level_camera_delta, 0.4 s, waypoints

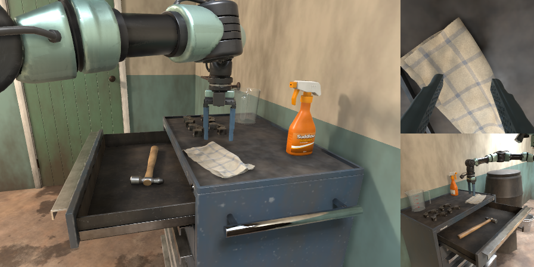R 59 236 724, 1 100 0, 99 -1 -15, 62. Camera 405, 0 30 95, 100 -2 0

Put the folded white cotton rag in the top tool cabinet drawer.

R496496505500532500501
